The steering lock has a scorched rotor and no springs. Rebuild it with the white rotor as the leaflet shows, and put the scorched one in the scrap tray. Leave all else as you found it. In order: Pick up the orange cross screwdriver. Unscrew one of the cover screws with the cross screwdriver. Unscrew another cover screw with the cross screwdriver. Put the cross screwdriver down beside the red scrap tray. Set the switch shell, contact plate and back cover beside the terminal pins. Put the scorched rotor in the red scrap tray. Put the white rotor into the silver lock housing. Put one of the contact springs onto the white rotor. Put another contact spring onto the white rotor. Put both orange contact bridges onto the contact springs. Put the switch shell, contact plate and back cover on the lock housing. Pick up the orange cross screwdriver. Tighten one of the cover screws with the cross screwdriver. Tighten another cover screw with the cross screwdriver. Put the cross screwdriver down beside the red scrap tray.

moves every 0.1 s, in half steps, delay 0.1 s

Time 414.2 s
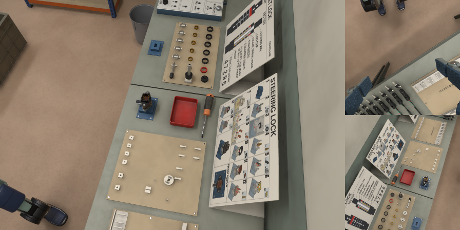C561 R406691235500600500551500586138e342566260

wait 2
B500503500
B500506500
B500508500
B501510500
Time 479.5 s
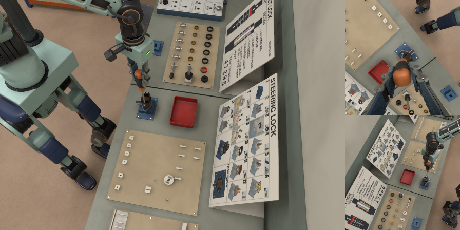C561 R478676386500600500427500568031e403562372

R500500497498612499500
R498500499500614500500
R498500499500614500500
R500498497500614500500
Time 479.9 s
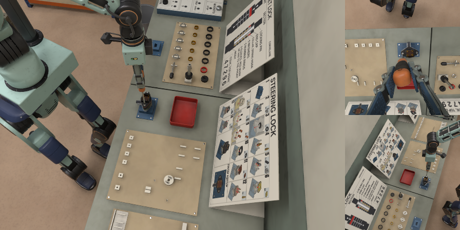C561 R478676385500600500506500600031e403561378

R498498499500614500500
R497500500500614500500e501498508
R497500500500614500500
R498500499500614500500
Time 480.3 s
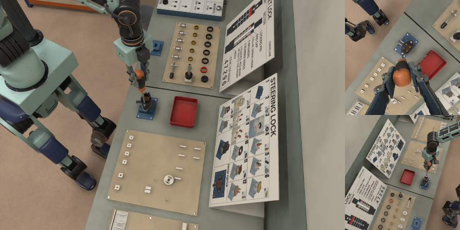C561 R477676385500600500580500560031e402560382

R499500502500614500500
R499500502500606500500
R500506500500568500500
R500512500
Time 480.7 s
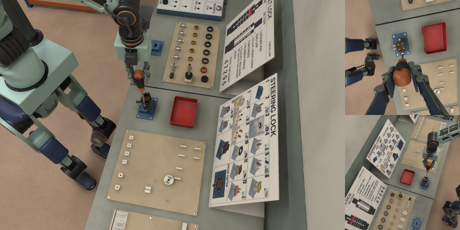C561 R477676385500600500598500480031e403560384

hold
R498504499
hold
hold
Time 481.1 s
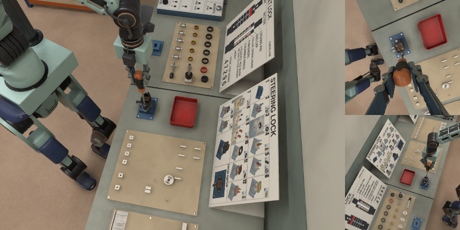C561 R477677385500600500596500471031e403560384

R500504500499452502500
R500504500500404500500
R500504500500386500500
R500504500500384500500
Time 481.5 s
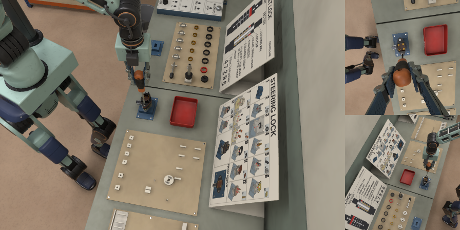C561 R477677385500600500600500505031e403560383

R502504501500384500500e504504477
R503504500500384500500
R501504498500382500500
R500504500500382500500
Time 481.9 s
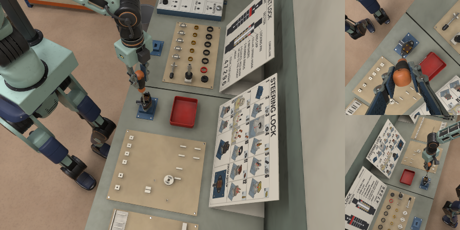C561 R477677385500600500561500579031e403561380

R502504501500382500500
R502504501500384500500
R502504501500384500500e502510470
R500504500500384500500
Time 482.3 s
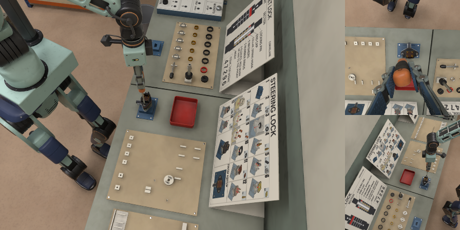C561 R478677385500600500479500598031e404561376

R500504500500382500500
R499504502500384500500
R499504502500384500500e501514456
R499504502500382500500
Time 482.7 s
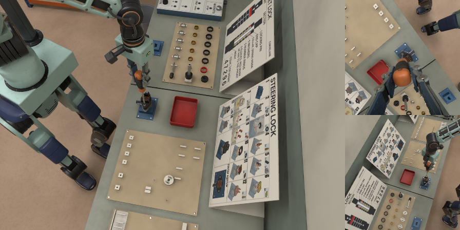C561 R478677386500600500412500547031e404563369

R500504500500384500500
R498504499500382500500
R498504499502384501500e506532439
R498504499502382501500
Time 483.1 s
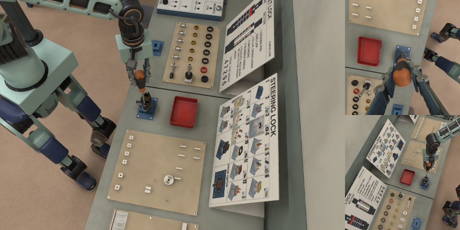C561 R477677386500600499407500463031e404567359

R498504499502384501500
R498502499501390498500
R498496499501430498500
R501490498
